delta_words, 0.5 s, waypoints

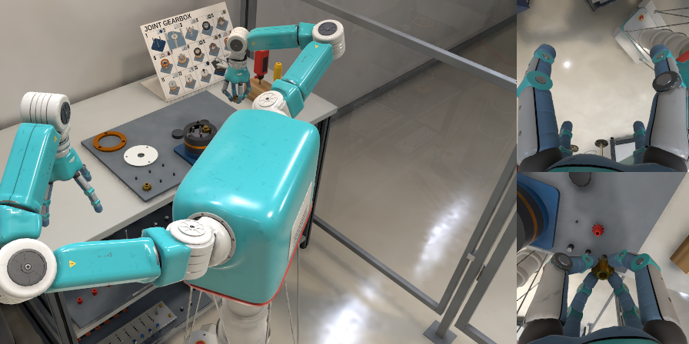R -17 937 1519, 0 100 0, 95 0 32, 21, tips 0 -17 122, 17 0 122, 0 17 122, -17 0 122. L -351 743 776, 0 100 0, 33 0 94, 126, tips 0 73 123, 73 0 123, 0 -73 123, -73 0 123. Base. Camera 1947, 4 64 77, 100 -6 0

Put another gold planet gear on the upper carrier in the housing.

R left 109 near 97 ccw 8 close 15t500507496i490499495m500489494r510499496 L right 0 B500500500
